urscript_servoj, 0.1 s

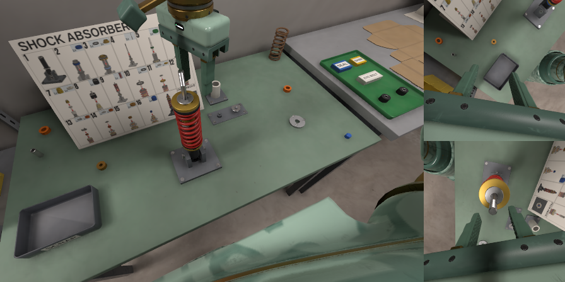R joints 127 33 -101 108 -99 104 -75, 445 -112 306, -2 3 -100, 91 42 -1, 50. L joints 137 68 -106 105 -96 103 -59, 477 312 359, 15 -31 -94, -90 -43 0, 56. Torso joints 262. Camera 162 -27 544, 50 -21 -84, -39 -92 0
servoj([2.2170, 0.5696, -1.7577, 1.8868, -1.7235, 1.8125, -1.3007]) # right
rq_move(139) # right
servoj([2.3940, 1.1930, -1.8526, 1.8352, -1.6693, 1.7975, -1.0252]) # left
rq_move(124) # left
set_torso([0.262])

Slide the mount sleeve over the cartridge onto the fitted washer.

servoj([2.2389, 0.7233, -1.7731, 1.8753, -1.7147, 1.8431, -1.2996]) # right
servoj([2.2863, 1.1264, -1.8444, 1.8347, -1.7192, 1.6246, -0.6905]) # left
